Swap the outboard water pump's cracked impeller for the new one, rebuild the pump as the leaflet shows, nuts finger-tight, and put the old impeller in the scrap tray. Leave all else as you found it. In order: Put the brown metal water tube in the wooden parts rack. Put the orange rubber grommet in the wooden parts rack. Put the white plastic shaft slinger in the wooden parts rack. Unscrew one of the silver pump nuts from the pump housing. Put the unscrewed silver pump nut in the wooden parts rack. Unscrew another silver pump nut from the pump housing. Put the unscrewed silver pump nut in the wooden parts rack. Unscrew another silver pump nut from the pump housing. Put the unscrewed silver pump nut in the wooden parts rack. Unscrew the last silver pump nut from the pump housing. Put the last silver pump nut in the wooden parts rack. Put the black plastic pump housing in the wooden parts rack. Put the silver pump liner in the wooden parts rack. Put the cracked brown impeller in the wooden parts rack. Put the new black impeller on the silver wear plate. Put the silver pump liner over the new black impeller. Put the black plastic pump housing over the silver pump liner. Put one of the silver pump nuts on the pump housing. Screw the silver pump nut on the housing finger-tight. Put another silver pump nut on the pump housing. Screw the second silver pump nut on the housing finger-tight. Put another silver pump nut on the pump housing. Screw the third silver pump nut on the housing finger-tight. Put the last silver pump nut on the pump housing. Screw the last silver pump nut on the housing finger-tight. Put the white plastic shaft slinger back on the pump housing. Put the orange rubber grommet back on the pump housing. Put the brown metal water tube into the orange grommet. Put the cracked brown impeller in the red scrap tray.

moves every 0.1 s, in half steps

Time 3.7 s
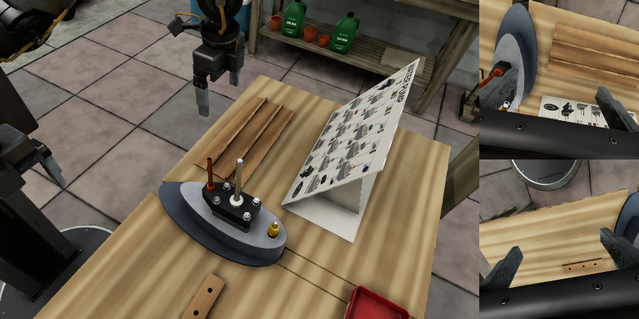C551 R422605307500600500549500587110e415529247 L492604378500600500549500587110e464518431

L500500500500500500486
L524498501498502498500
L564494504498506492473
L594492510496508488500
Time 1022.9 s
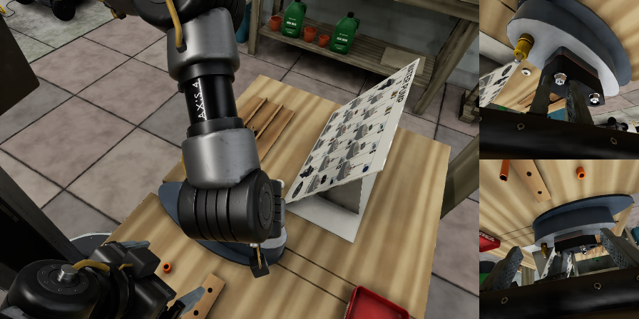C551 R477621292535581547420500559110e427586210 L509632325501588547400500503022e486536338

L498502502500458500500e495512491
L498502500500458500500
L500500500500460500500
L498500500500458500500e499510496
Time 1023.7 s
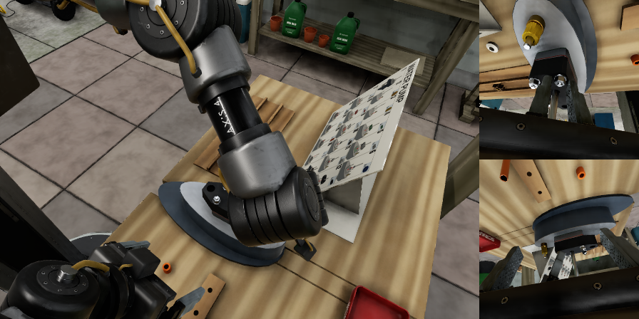C551 R477621292535581547420500559110e427586210 L508633325474588539416500446022e485541336

L498500502500458500500e508498513
L498500500500458500500
L498498500500458500500e514498524
L498502500500458500500
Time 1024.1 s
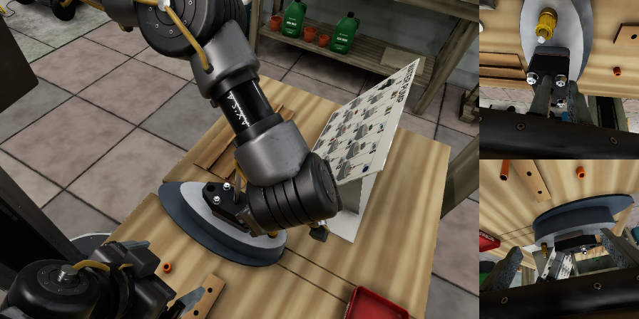C551 R477621292535581547420500559110e427586210 L507633325464588530435500424022e487542339

L500500500500458500500
L500498498500458500500e519498533
L498500498500458500500
L498498498500458500500
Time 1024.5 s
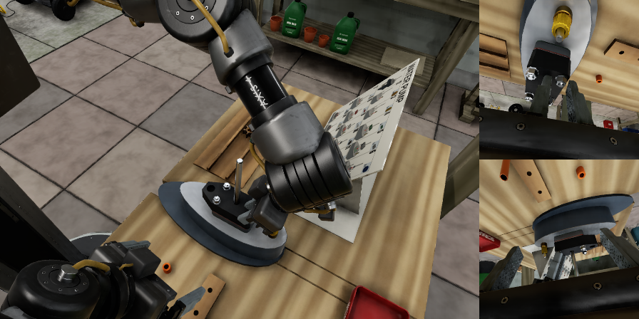C551 R477621292535581547420500559110e427586210 L508633325457588519461500408022e491542346

L498500500500458500500
L500500500498458500500
L502500500498458500500e522496566
L502498500500460500500
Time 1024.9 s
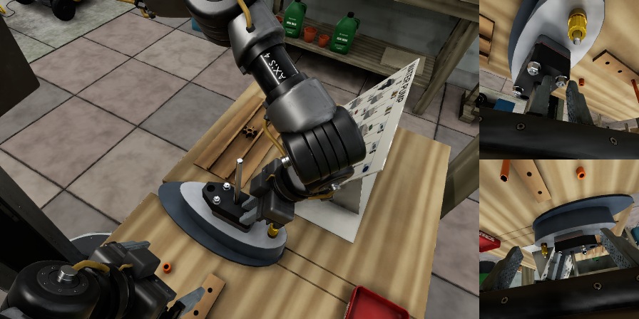C551 R477621292535581547420500559110e427586210 L508633324453588505489500401022e495543358

L500498500500474500500
hold
hold
hold
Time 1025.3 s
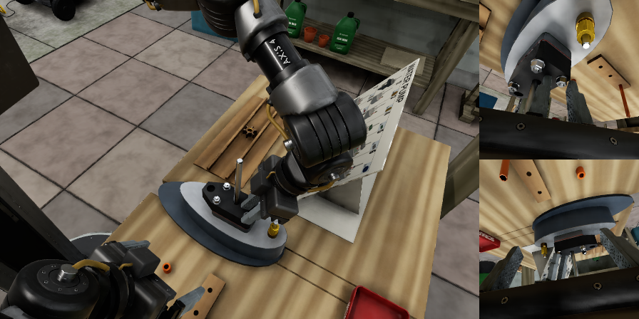C551 R477621292535581547420500559110e427586210 L508633324453588500501500400022e497543362

hold
L500500502500500500478
hold
hold
